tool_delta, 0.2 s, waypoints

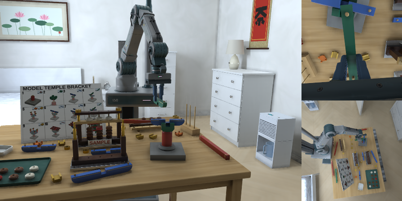R 37 225 1151, 0 100 0, -96 0 -30, 17. Base. Camera 1217, 0 20 98, 100 -1 0

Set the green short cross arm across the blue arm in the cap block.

R562488510500500530494 B500500500
